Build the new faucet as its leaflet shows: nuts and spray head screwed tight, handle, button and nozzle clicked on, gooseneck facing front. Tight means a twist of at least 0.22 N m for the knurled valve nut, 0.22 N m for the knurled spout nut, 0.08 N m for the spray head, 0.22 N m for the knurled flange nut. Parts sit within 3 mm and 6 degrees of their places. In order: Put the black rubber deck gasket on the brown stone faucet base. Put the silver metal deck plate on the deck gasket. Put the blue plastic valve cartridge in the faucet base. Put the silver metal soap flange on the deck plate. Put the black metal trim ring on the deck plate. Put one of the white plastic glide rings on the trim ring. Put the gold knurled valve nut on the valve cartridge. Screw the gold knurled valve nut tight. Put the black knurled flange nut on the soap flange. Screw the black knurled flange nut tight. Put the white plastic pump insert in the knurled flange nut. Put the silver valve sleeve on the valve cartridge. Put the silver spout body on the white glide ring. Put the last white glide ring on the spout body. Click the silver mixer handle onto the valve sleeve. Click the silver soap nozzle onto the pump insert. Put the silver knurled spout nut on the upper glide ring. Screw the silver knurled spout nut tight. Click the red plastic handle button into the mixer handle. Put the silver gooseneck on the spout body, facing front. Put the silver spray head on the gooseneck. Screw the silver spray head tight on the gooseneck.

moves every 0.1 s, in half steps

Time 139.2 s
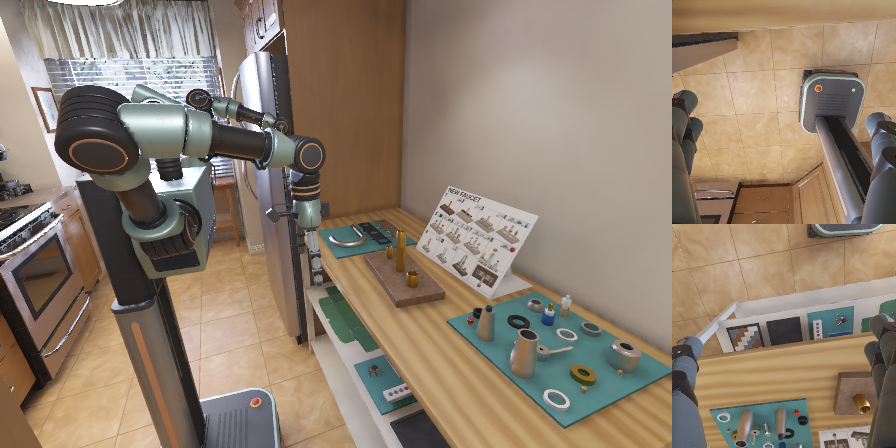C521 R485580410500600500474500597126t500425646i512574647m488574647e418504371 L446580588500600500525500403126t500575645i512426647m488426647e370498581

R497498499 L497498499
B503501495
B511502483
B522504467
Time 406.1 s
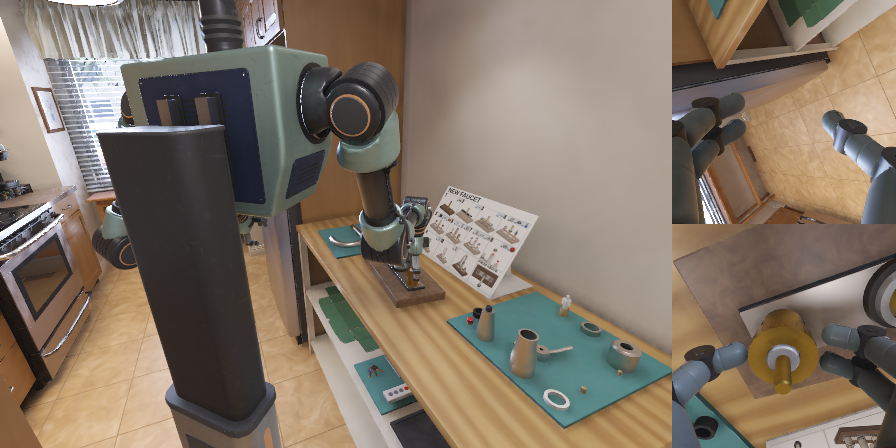C521 R559637488500600500494500600052t500465632i512534633m488534633e527573416 L423613533516572568478570432060t500539645i512462647m488462646e372572425

R499498498500390500500
R499498498500390500500
R501498497500390500500
R501498497500390500500
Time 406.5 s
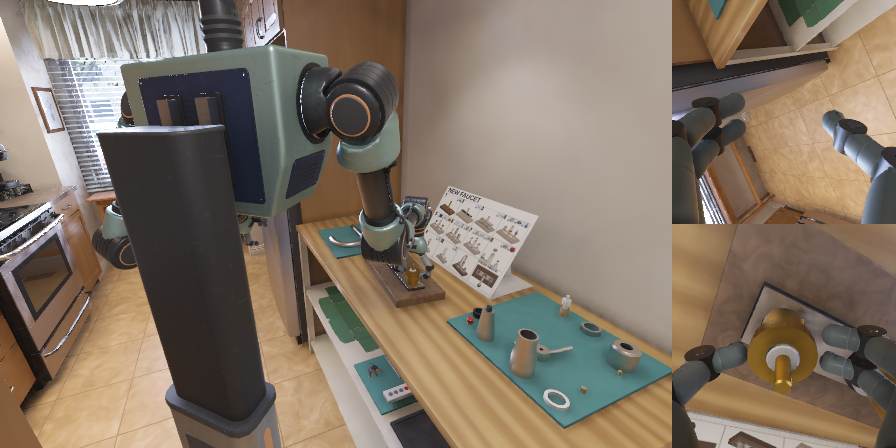C521 R559637488500600500432500573052t500465632i512534633m488534633e527572416 L423613533516572568478570432060t500539645i512462647m488462646e372572425

R501498497500388500500
R499498498500388500500
R499498498500390500500
R499498498500390500500
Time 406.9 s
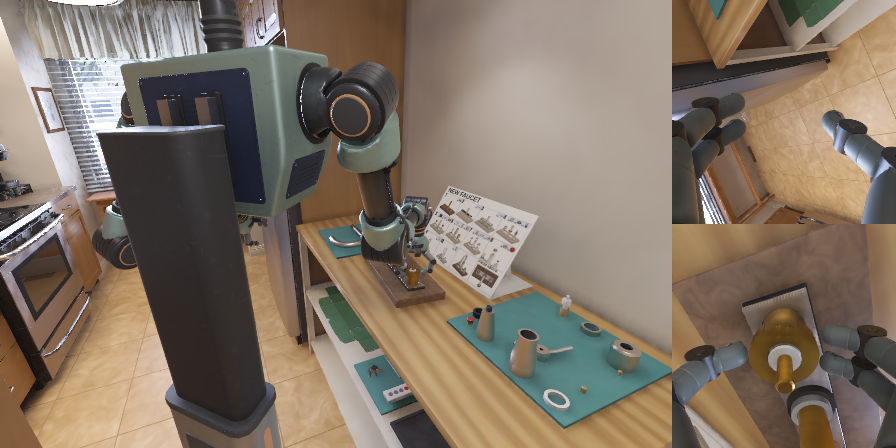C521 R559637488500600500400500492052t500465632i512534633m488534633e527572416 L423613533516572568478570432060t500539645i512462647m488462646e372572425

R499498498500388500500
R499498498500398500500
R499500498500432500500
hold
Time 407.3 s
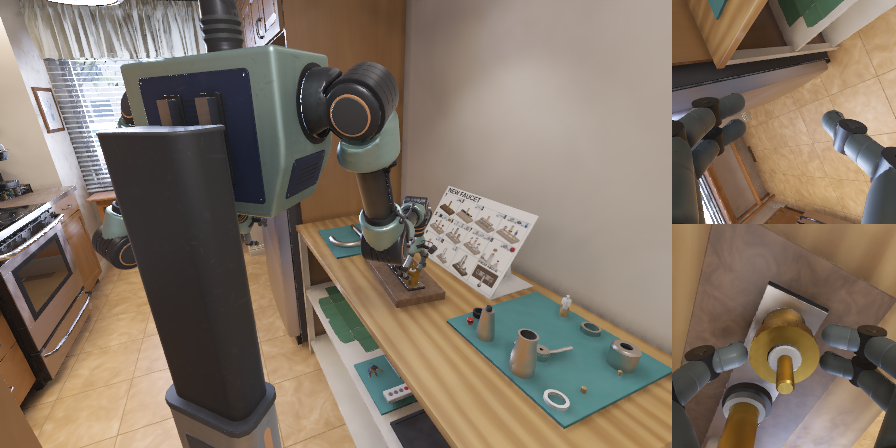C521 R559637488500600500427500431052t500465632i512534633m488534633e527572416 L423613533516572568478570432060t500539645i512462647m488462646e372572425

R499498498500496500500
hold
Rt500504497i500496497m500496497
Rt500505497i500495497m500495497
Ri500495498
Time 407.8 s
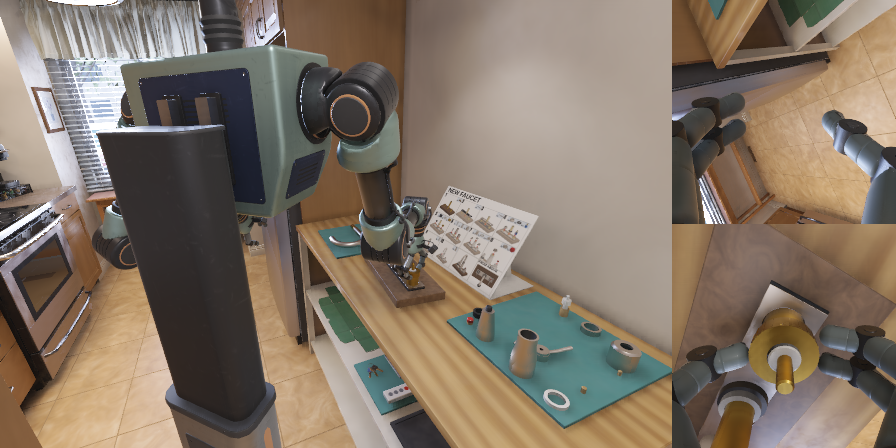C521 R559637488500600500429500430046t500468630i512531631m488531631e527572416 L423613533516572568478570432060t500539645i512462647m488462646e372572425

Ri500496499m500496499
Rt500497502i500495500m500495500
Ri500495500m500495500
R501498497500506500500t500498501i500499500m500499500
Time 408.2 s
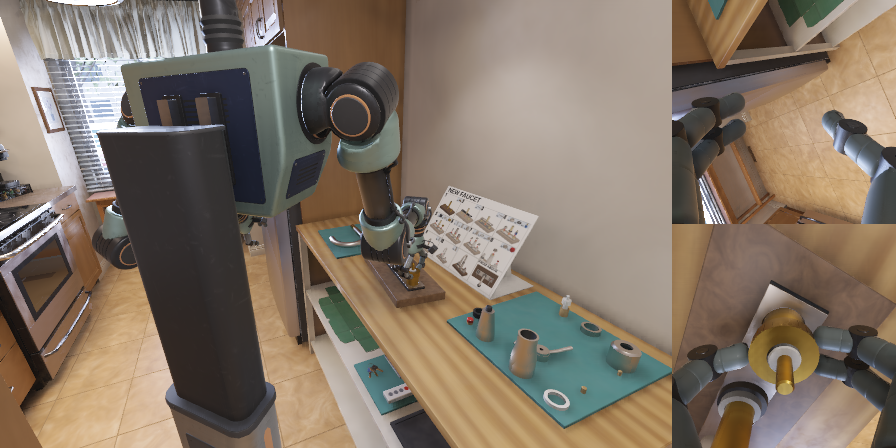C521 R559637488500600500429500430043t500467631i512528631m488528631e527572416 L423613533516572568478570432060t500539645i512462647m488462646e372572425

R501498497500544500500t500503499i500499499m500499499
R502498499502584499500t500507497i500497498m500496498
R502498499502606499500t500509497i500495498m500494498
R502498499500612500500i500495498
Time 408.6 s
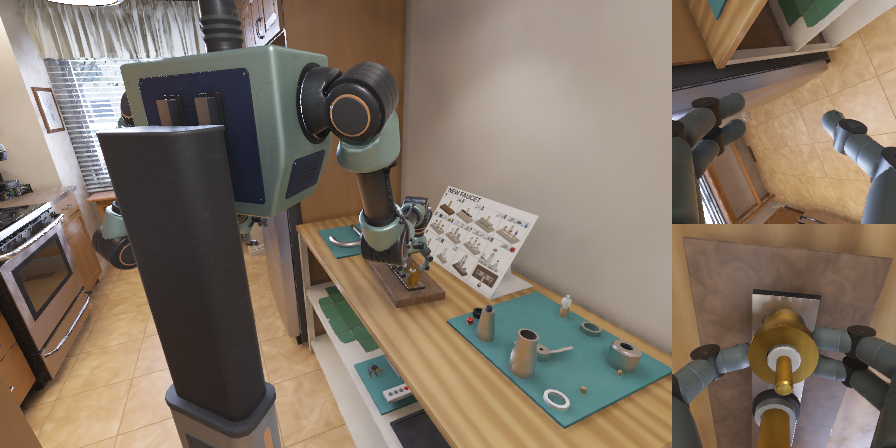C521 R559637488500600500407500463040t500469630i512526630m488526630e527573416 L423613533516572568478570432060t500539645i512462647m488462646e372572425

R501498497500612500500t500508497i500492498m500492498
R501498497500612500500
R501496497500610500500
R501498497500612500500
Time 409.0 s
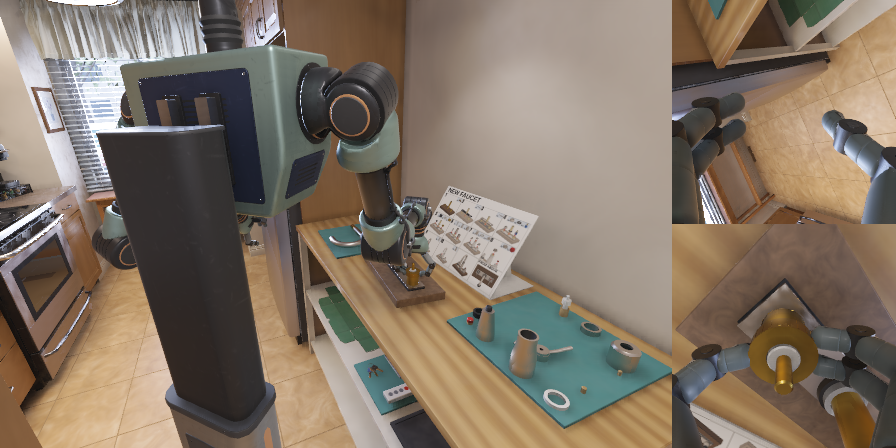C521 R559637488500600500413500550039t500470630i512526630m488526631e527573416 L423613533516572568478570432060t500539645i512462647m488462646e372572425

R501498497500610500500
R499498498500610500500
R499498498500612500500
R499498498500612500500
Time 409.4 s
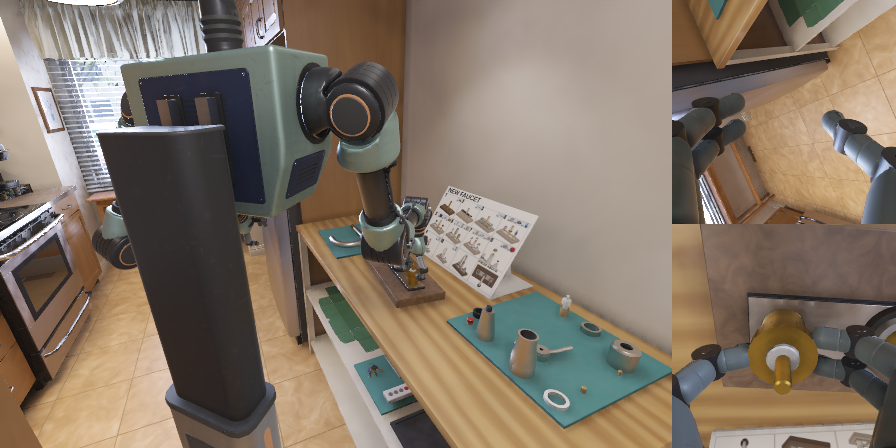C521 R559637488500600500475500597039t500470630i512526630m488526631e527573416 L423613533516572568478570432060t500539645i512462647m488462646e372572425

R501498497500612500500
R499498498500612500500
R499498498500612500500
R499498498500604500500
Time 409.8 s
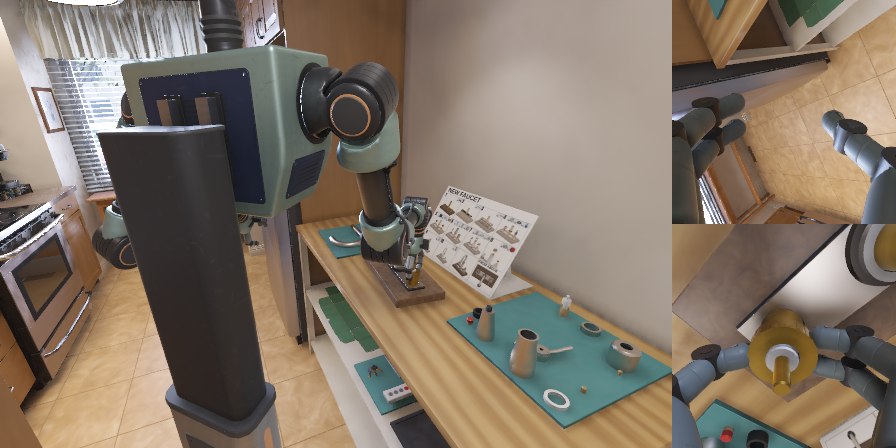C521 R559637488500600500552500586039t500470630i512526630m488526631e526573416 L423613533516572568478570432060t500539645i512462647m488462646e372572425

R499498498500568500500
R499498498500528500500
Rt500506498m500494498
Rt500505498i500494498
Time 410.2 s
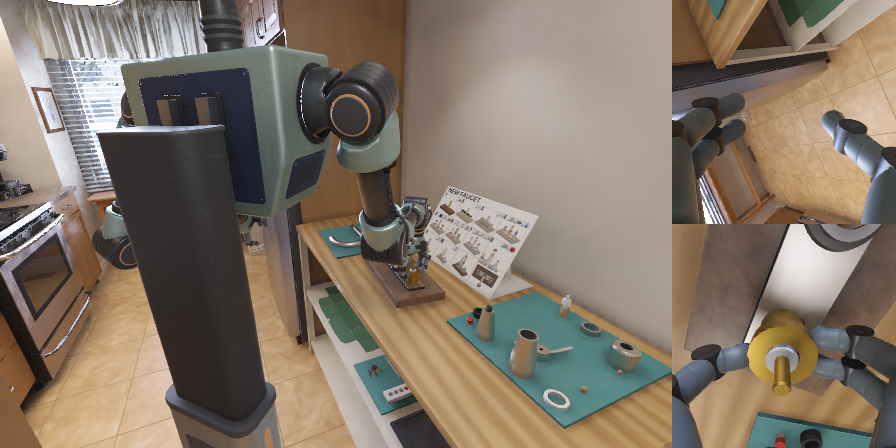C521 R560637488500600500575500566039t500469630i512526631m488526631e526573416 L423613533516572568478570432060t500539645i512462647m488462646e372572425

Rt500504499i500496499m500496499
Rt500502500i500498500m500499500
Rt500499500i500501500m500501500
Rt500498500i500502500m500502500
Rt500497500i500504500m500503500
Rt500496501i500505500m500504500
Rt500496503i500507503m500507503
Rt500498502i500505503
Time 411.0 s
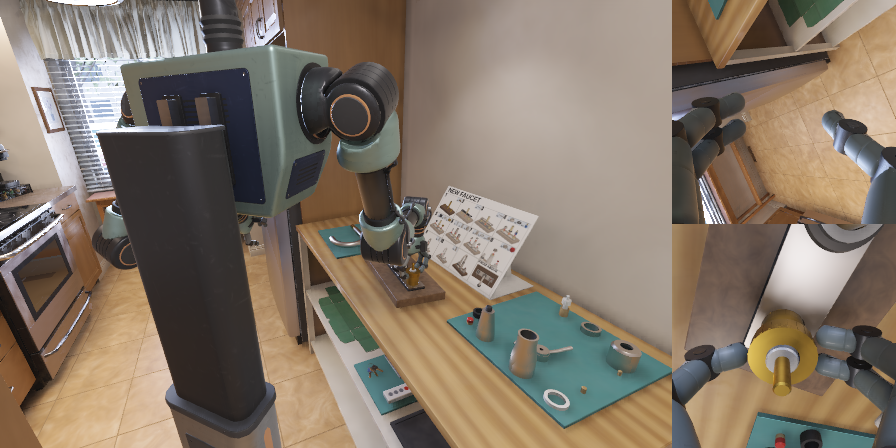C521 R559637488500600500575500566049t500465632i512531631m488531631e526573416 L423613533516572568478570432060t500539645i512462647m488462646e372572425

Ri500503502m500504502
Rm500501500
R499498498500492500500
R499498498500460500500
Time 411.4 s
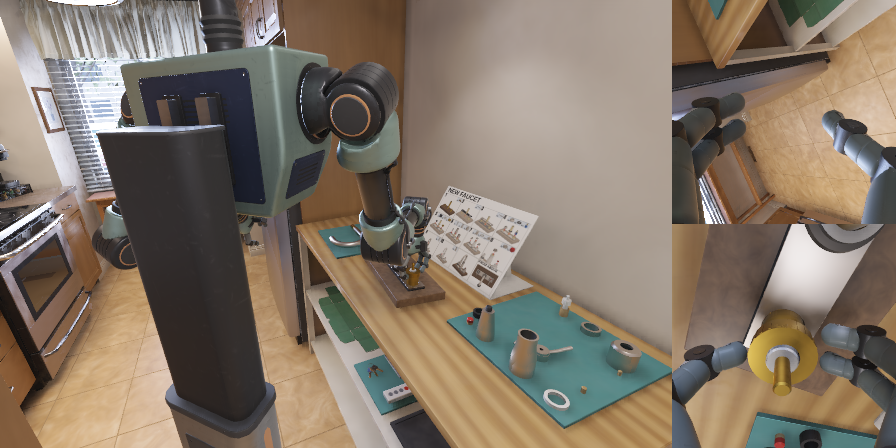C521 R559637488500600500574500567053t500464633i512534633m488534633e526573416 L423613533516572568478570432060t500539645i512462647m488462646e372572425

R499498498500424500500
R499498498500406500500
R500498496500402500500
R500498496500402500500
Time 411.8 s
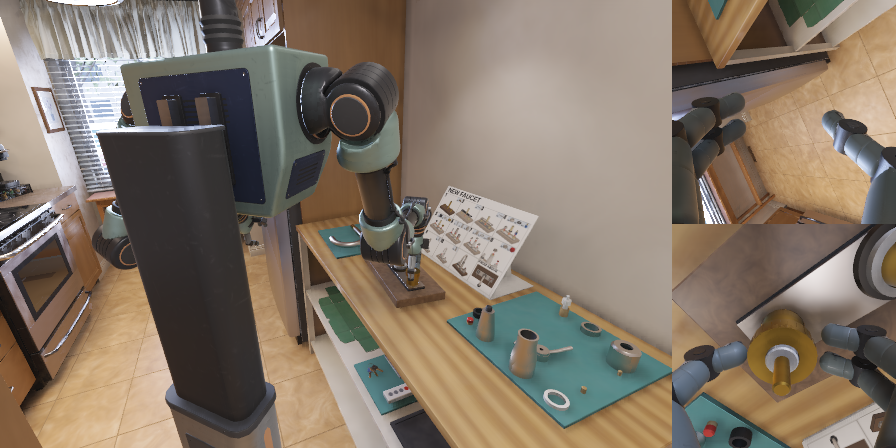C521 R559637488500600500523500597052t500464633i512534633m488534633e526573416 L423613533516572568478570432060t500539645i512462647m488462646e372572425

R500498496500400500500
R499500498500400500500
R499500498500400500500
R499498498500402500500
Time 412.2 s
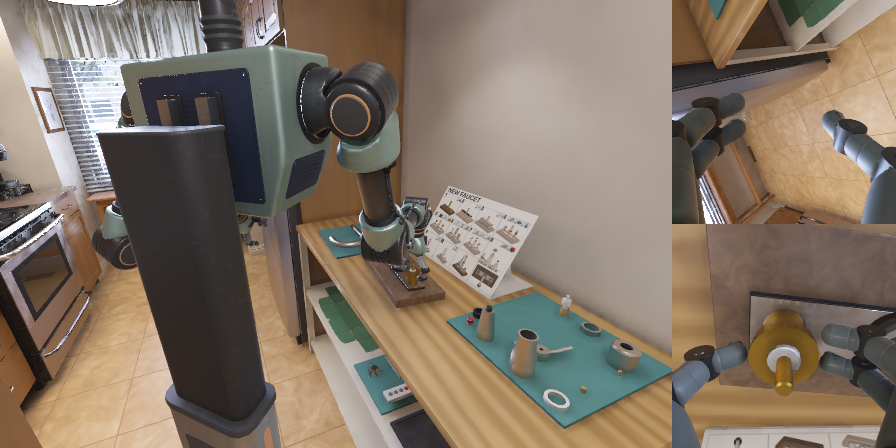C521 R559637488500600500452500588053t500464633i512534633m488534633e526573415 L423613533516572568478570432060t500539645i512462647m488462646e372572425

R499498498500404500500
R499498498500402500500
R499498498500400500500
R499498498500402500500
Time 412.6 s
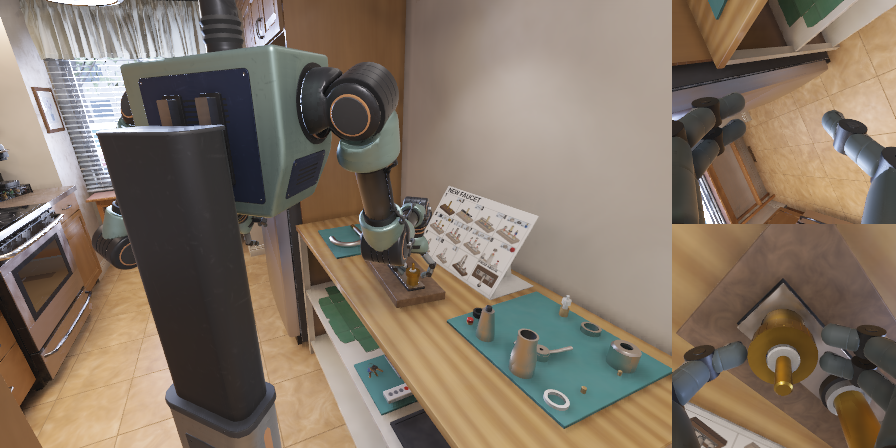C521 R559637488500600500407500536053t500464633i512534633m488534633e527573416 L423613533516572568478570432060t500539645i512462647m488462646e372572425

R499498498500402500500
R502498499500402500500
R502498499500400500500
R501498497500400500500
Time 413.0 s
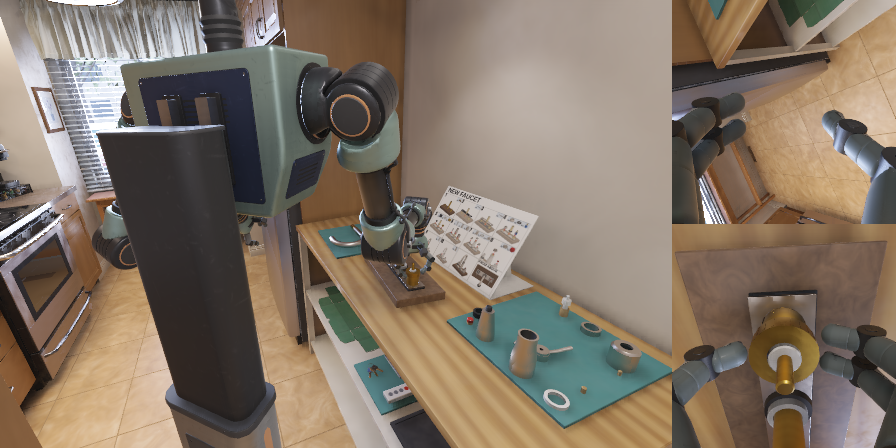C521 R559637488500600500406500467053t500464633i512534633m488534633e527572416 L423613533516572568478570432060t500539645i512462647m488462646e372572425

R499498498500406500500
R499498498500442500500
R499498498500476500500
hold
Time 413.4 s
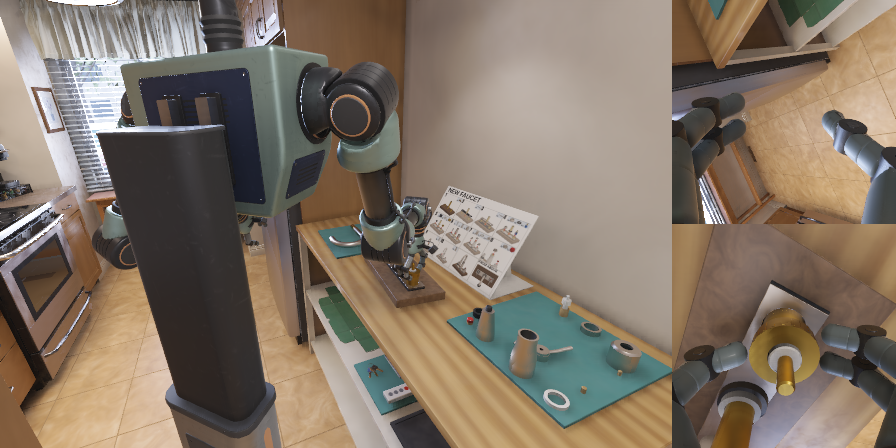C521 R559637488500600500429500429053t500464633i512534633m488534633e527572416 L423613533516572568478570432060t500539645i512462647m488462646e372572425

hold
Rt500505497i500496497m500496497
Rt500506497i500495497m500495497
hold
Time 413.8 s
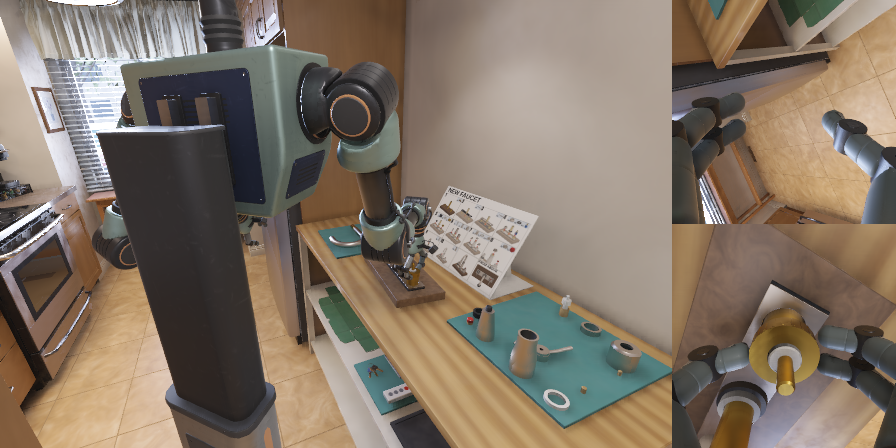C521 R559637488500600500429500429045t500469630i512531631m488530631e527572416 L423613533516572568478570432060t500539645i512462647m488462646e372572425

Rt500502499i500496500m500496500
Rt500496501i500495500m500495500
Rt500496502i500495500m500495500
R499498498500508500500t500503500i500499500m500500499
R502498499502544499500t500508498i500498499m500498499
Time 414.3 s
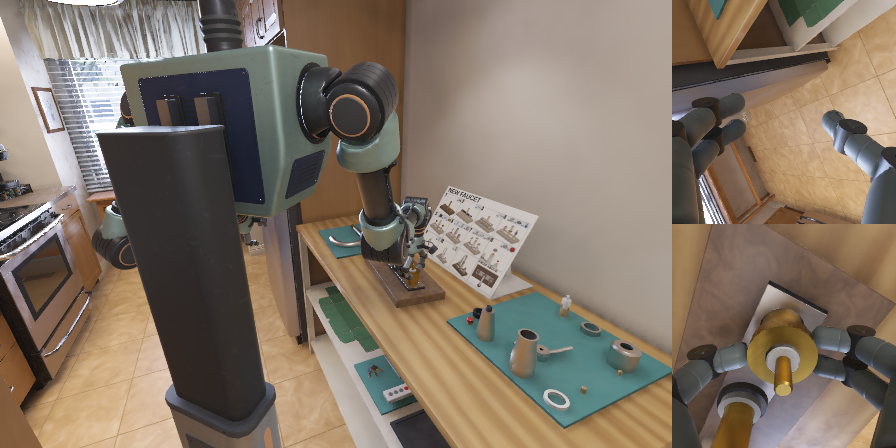C521 R559637488500600500426500433042t500468631i512527631m488527630e527572416 L423613533516572568478570432060t500539645i512462647m488462646e372572425

R502498499502584499500t500512496i500496498m500496498
R502500499500606500500t500511496i500493497m500494498
R499500498500612500500t500509496
R499498498500612500500m500493498
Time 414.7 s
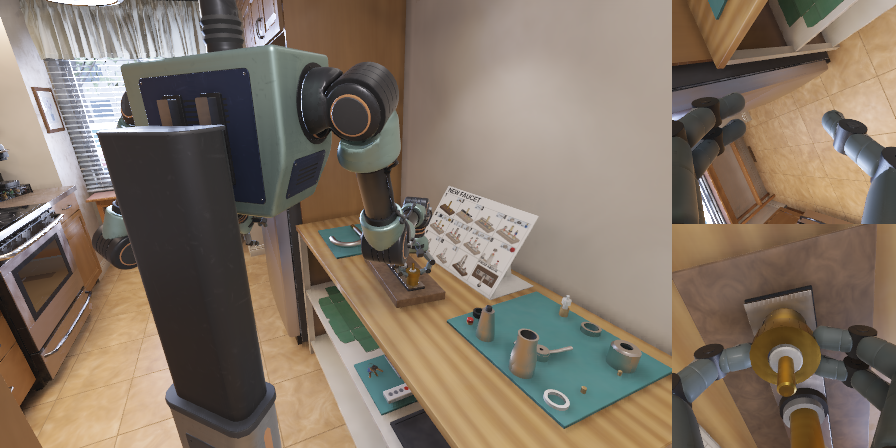C521 R559638488500600500400500502038t500472630i512527631m488527630e527572416 L423613533516572568478570432060t500539645i512462647m488462646e372572425

R499498498500610500500
R499498498500610500500
R499498498500610500500
R499498498500612500500t500506498i500495498m500495499
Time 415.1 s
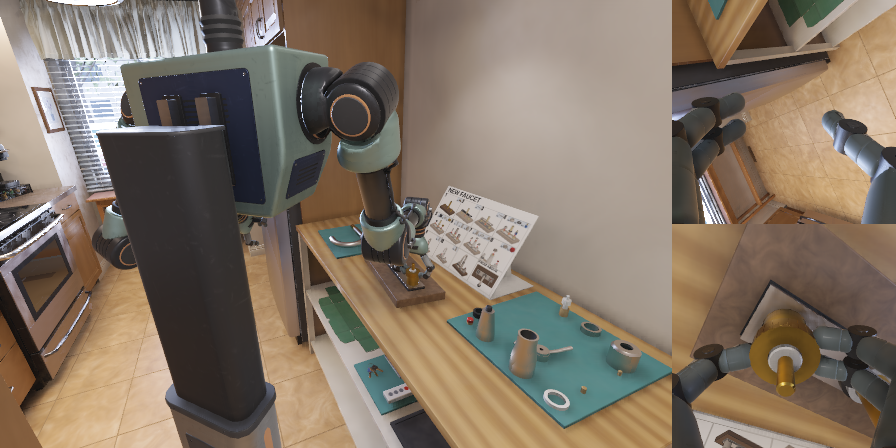C521 R559638488500600500432500573038t500472630i512527630m488527630e527572416 L423613533516572568478570432060t500539645i512462647m488462646e372572425

R499498498500610500500
R500498500500610500500t500507497i500494498
R497498497500462500500
Rm500495498
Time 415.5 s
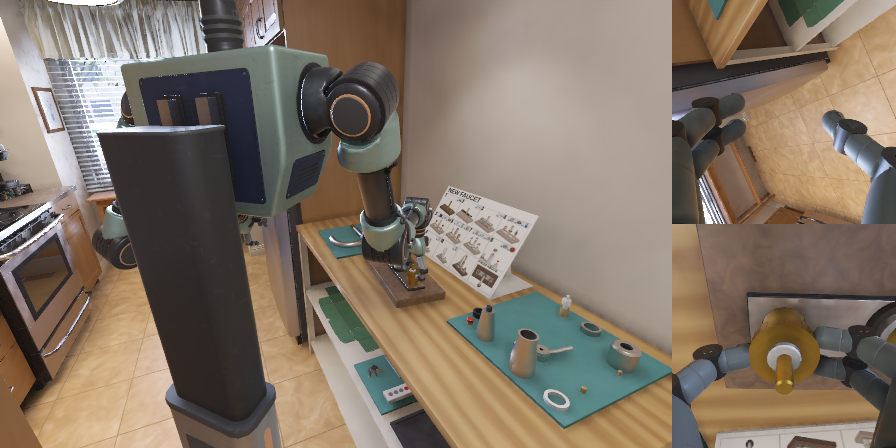C521 R560638488500600500458500591039t500471630i512527630m488527630e527573415 L423613533516572568478570432060t500539645i512462647m488462646e372572425

R497498497500428500500
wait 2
Rt500512496i500491497m500491497
Rt500515494i500488495m500489495
R499498498500504500500m500488495
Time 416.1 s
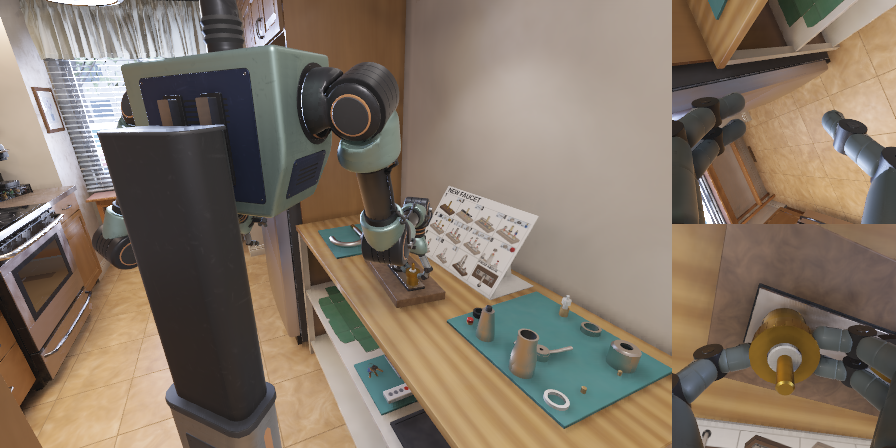C521 R559638488500600500441500581038t500472630i512527630m488527630e527573415 L423613533516572568478570432060t500539645i512462647m488462646e372572425

R499498498500506500500t500515494i500487495
R499498498500508500500t500514495i500488496m500489496
R499498498500508500500t500511496i500491497m500491497
R498498496500510500500i500490496m500490496
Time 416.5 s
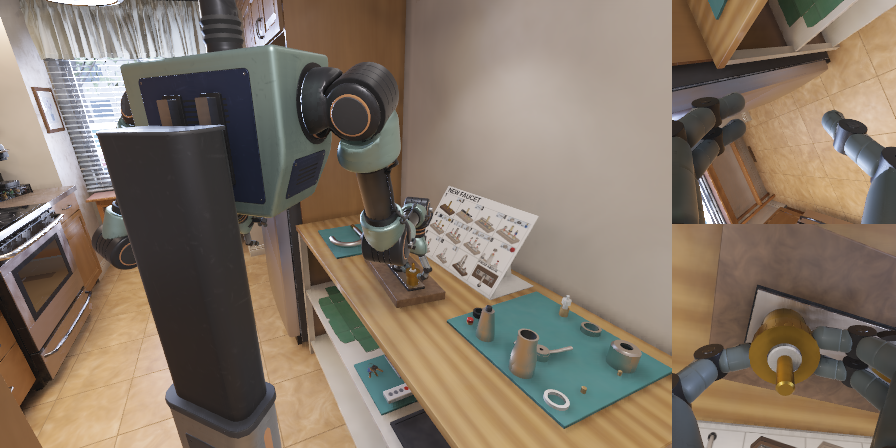C521 R559638488500600500444499583038t500472630i512527630m488527630e527572415 L423613533516572568478570432060t500539645i512462647m488462646e372572425

R499498498499510498500t500513495i500489496m500489496
R499498498499508498500t500514494i500488495m500488495
R499498498500508500500t500515494i500487495
R499498498500508500500m500487495
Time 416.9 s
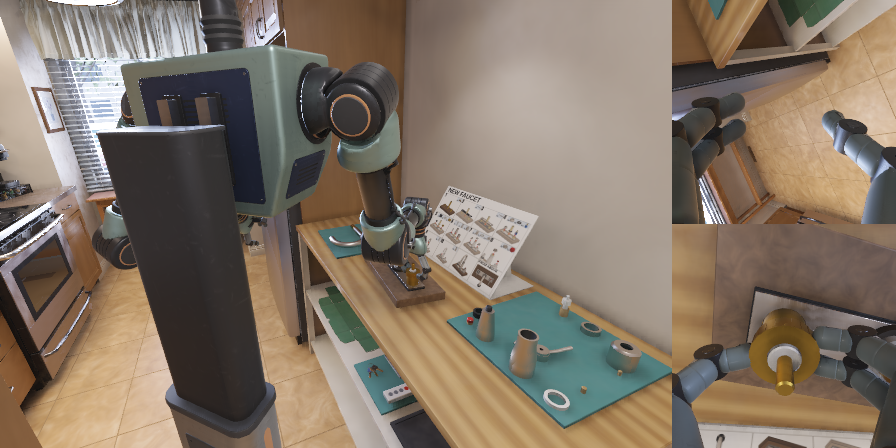C521 R559638488500600500450500587038t500472630i512527630m488527630e527573415 L423613533516572568478570432060t500539645i512462647m488462646e372572425

R499498498500510500500
R498498496500510500500
R498498496500510500500
R499498498499508498500
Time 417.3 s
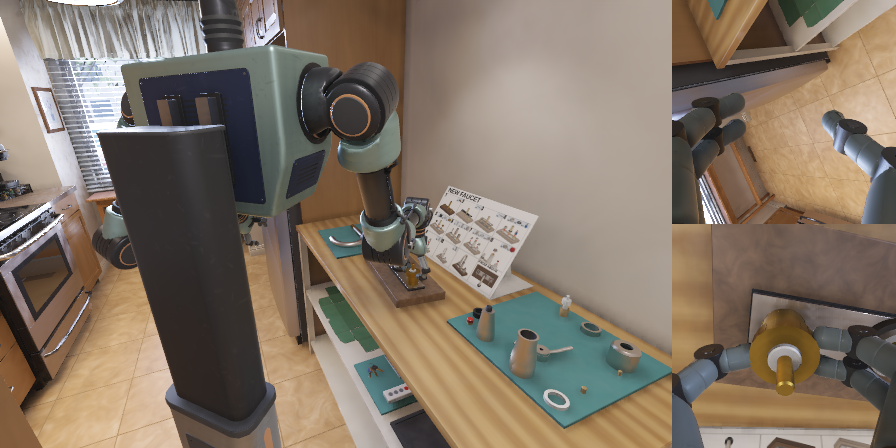C521 R559638488499600500456499590038t500472630i512527630m488527630e527573415 L423613533516572568478570432060t500539645i512462647m488462646e372572425

R499498498499508498500
R499500498500510500500
R499500498500510500500
hold
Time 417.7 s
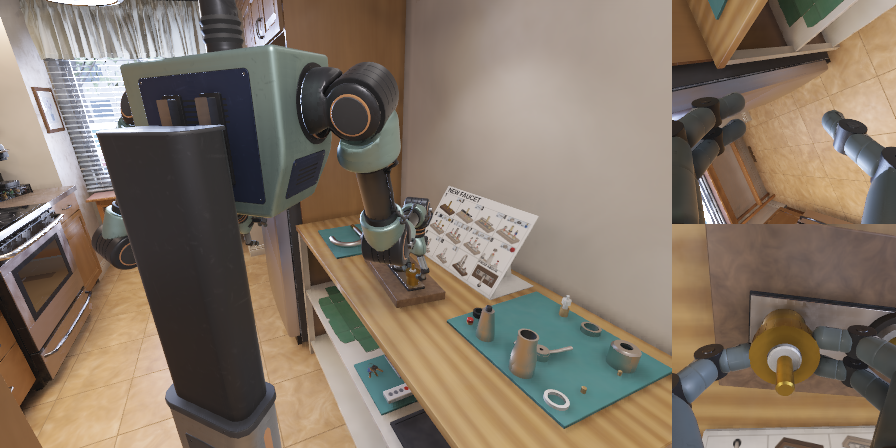C521 R559638488500600500460499592038t500472630i512527630m488527630e527573415 L423613533516572568478570432060t500539645i512462647m488462646e372572425

R499500498500504500500
R499500498500504500500
R499498498499504498500
R499498498499504498500
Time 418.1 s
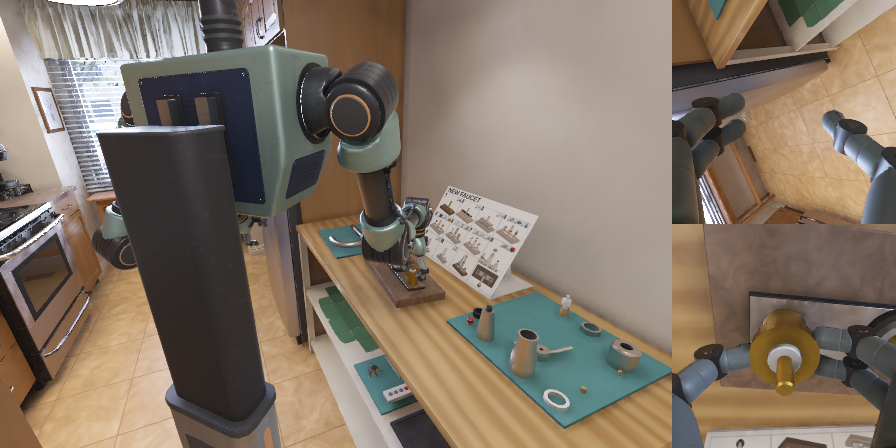C521 R559638488500600501462499593038t500472630i512527630m488527630e527573415 L423613533516572568478570432060t500539645i512462647m488462646e372572425

R499500498500504500500
R499500498500504500500
R499498498500506500500
hold
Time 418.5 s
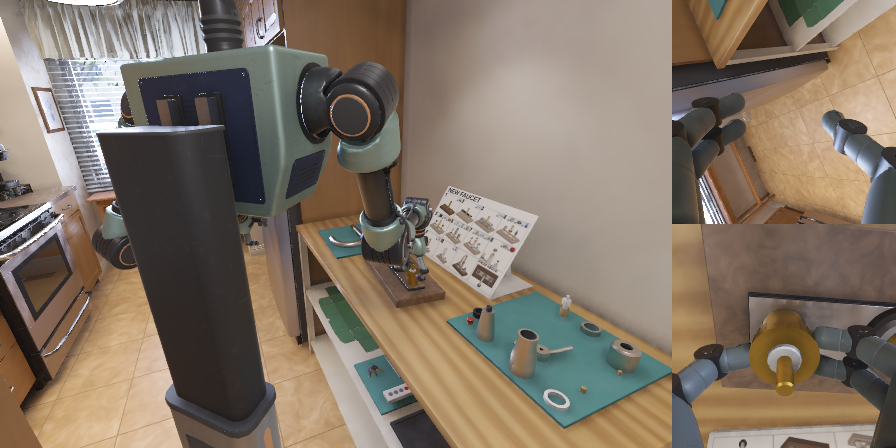C521 R559638488500600501465499594038t500472630i512527630m488527630e527573415 L423613533516572568478570432060t500539645i512462647m488462646e372572425

hold
R499498498499504498500
hold
R499500498500504500500
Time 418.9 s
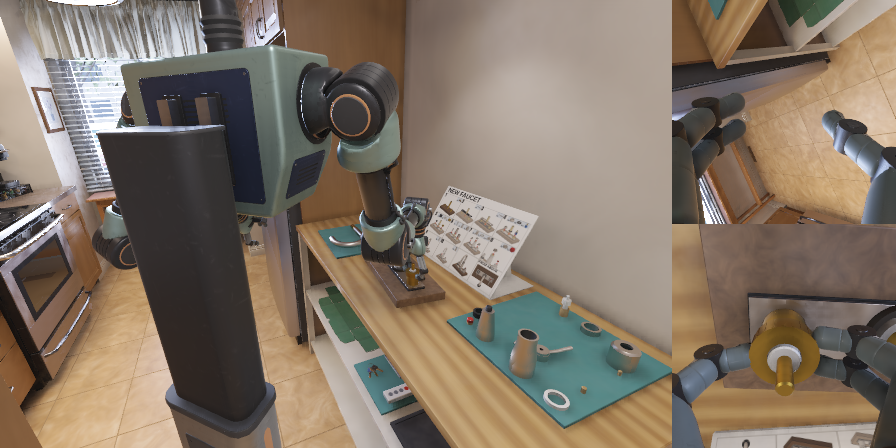C521 R559638488500600500466500594038t500472630i512527630m488527630e527573415 L423613533516572568478570432060t500539645i512462647m488462646e372572425

hold
hold
R499498498499504498500
R499498498499506498500
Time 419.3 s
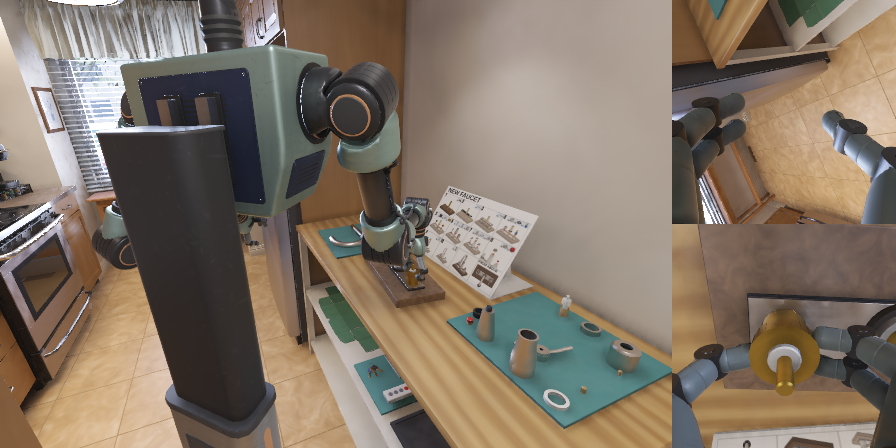C521 R559638488500600501467499595038t500472630i512527630m488527630e527573415 L423613533516572568478570432060t500539645i512462647m488462646e372572425

R499498498500508500500
R499498498500510500500
R499498498500510500500
R499498498500508500500
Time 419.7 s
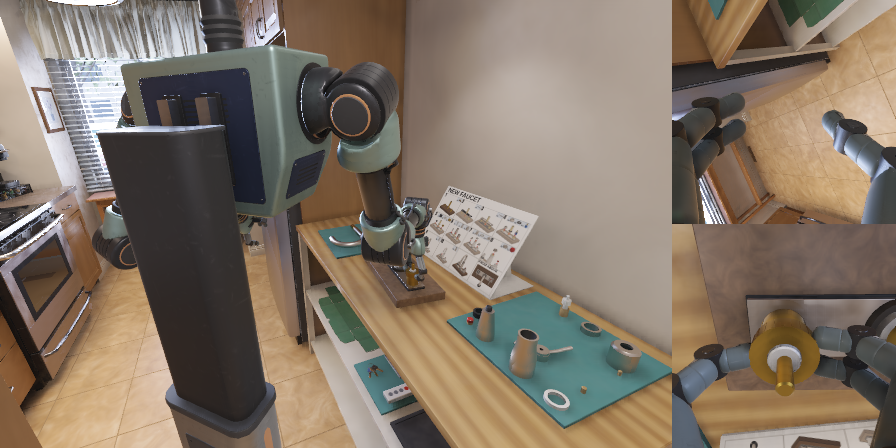C521 R559638488500600501472499596038t500472630i512527630m488527630e527573415 L423613533516572568478570432060t500539645i512462647m488462646e372572425

R501498497500508500500m500487494
R501498497499508498500
R499498498499508498500
R499498498500510500500
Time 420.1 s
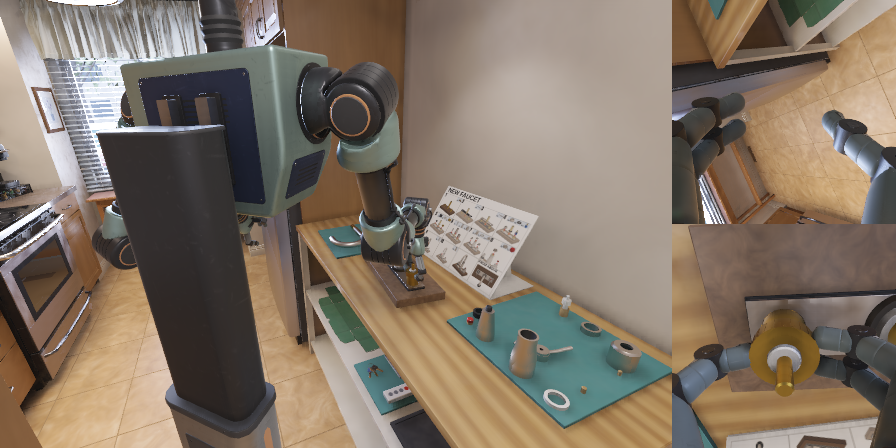C521 R559638488500600500476500597038t500472630i512527630m488527630e527573415 L423613533516572568478570432060t500539645i512462647m488462646e372572425

hold
R501498497500506500500
hold
R501498497499504498500
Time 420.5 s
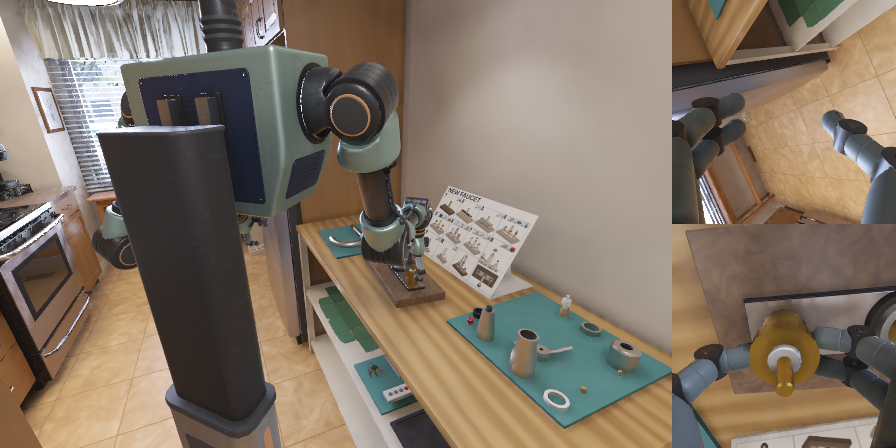C521 R559638488500600501479499598038t500472630i512527630m488527630e527573415 L423613533516572568478570432060t500539645i512462647m488462646e372572425

R501498497499504498500
R501498497500504500500
R501498497500504500500
hold
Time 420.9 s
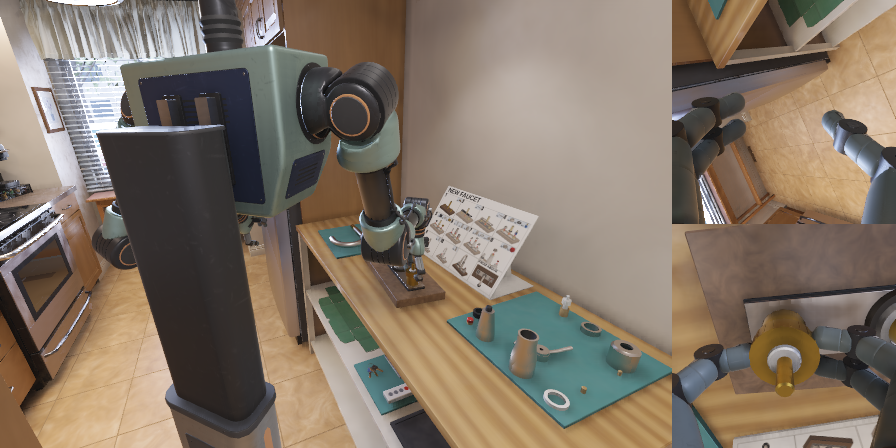C521 R559638488500600500481499598038t500472630i512527630m488527630e527573415 L423613533516572568478570432060t500539645i512462647m488462646e372572425

hold
Rt500508498i500494498m500493497
Rt500501500i500499500m500499500
Rt500498500i500501500m500501500
Rt500497500i500503500m500503500
R499500498t500496500i500504500m500504500
Rt500495502i500505502m500505502
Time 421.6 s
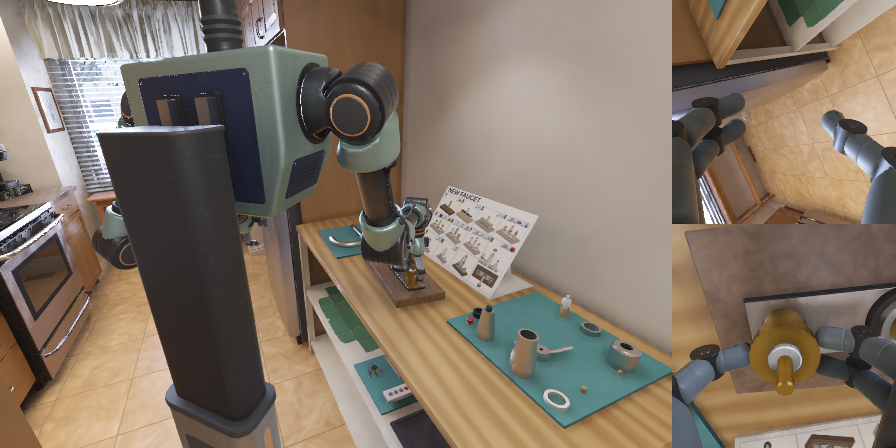C521 R559638488500600500481500598044t500469630i512530631m488529631e527573415 L423613533516572568478570432060t500539645i512462647m488462646e372572425

Rt500497501i500504502
hold
hold
hold
R499476498500498500500
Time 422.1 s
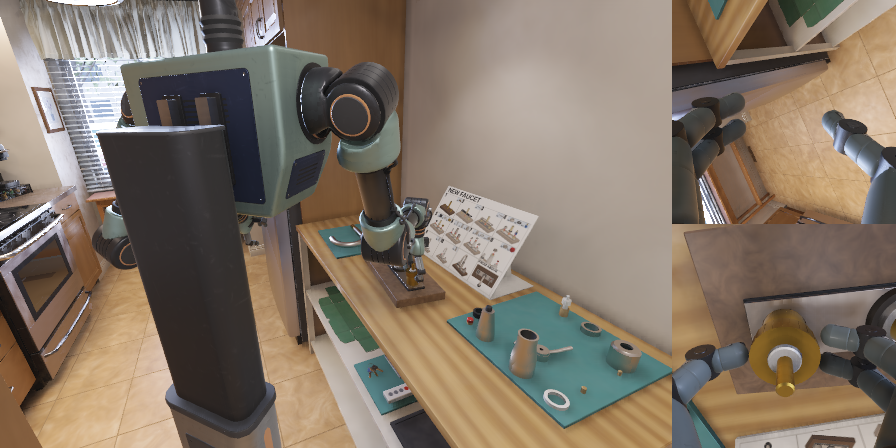C521 R559638488500600500482500598050t500466631i512533633m488533633e527573415 L423613533516572568478570432060t500539645i512462647m488462646e372572425

R499454498500496500500
R497430499500492500500
R500418496498490501500t500500499i500499499m500500499
R515420485498490501500
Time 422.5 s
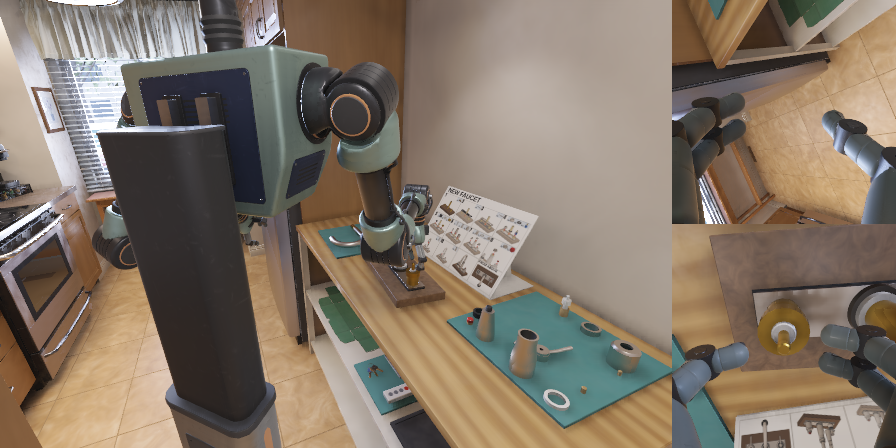C521 R559627488500600500478500597051t500466631i512533633m488533633e527573415 L423613533516572568478570432060t500539645i512462647m488462646e372572425

R533432469500488500500t500501499i500499500m500499500
R548444454500488500500t500501499i500499499m500499499
R558450448498488501500t500501500i500500499m500499500
R563452448498486501500t500502500i500498499m500498499
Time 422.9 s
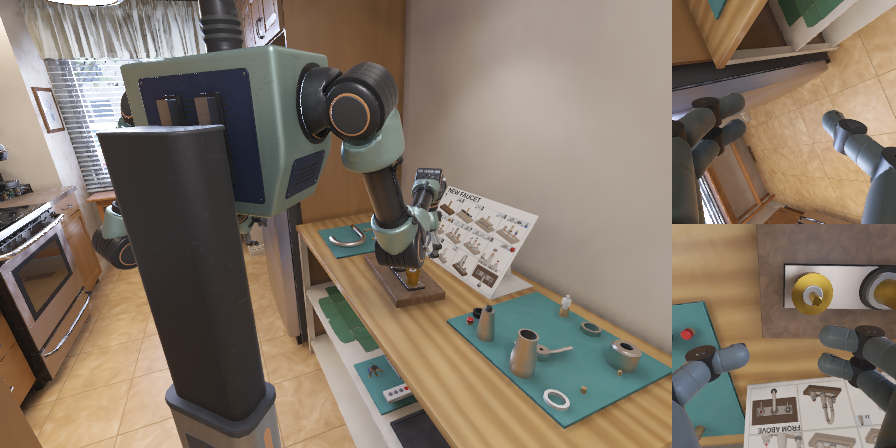C521 R568613480500600500469500595048t500467630i512532632m488532632e536572409 L423613533516572568478570432060t500539645i512462647m488462646e372572425

R563454448500486500500t500502499
R561454449500486500500t500503499i500498499m500498499
R559454450500488500500t500501499
R561452449500488500500t500504499i500496499m500496499
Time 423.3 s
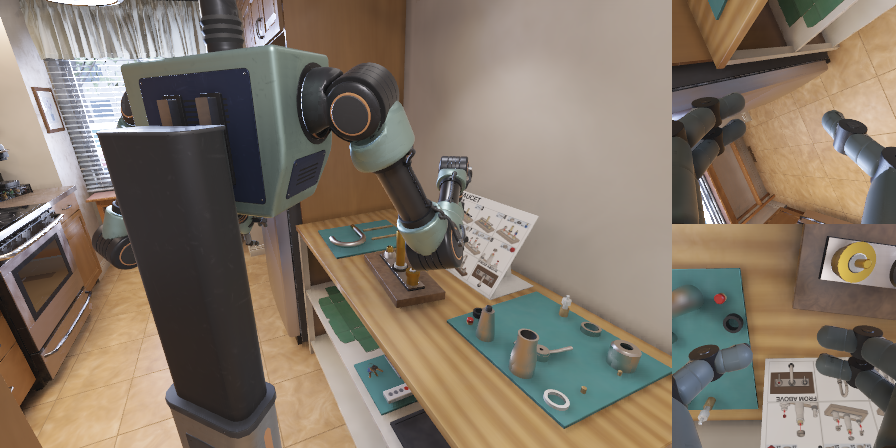C521 R581603470501600500459500591044t500469629i512530631m488530631e551568400 L423613533516572568478570432060t500539645i512462647m488462646e372572425

R560454447498488501500t500501500i500499500m500499500
R561452444500486500500i500499500m500499500
R556454447500488500500
R551454451500490500500
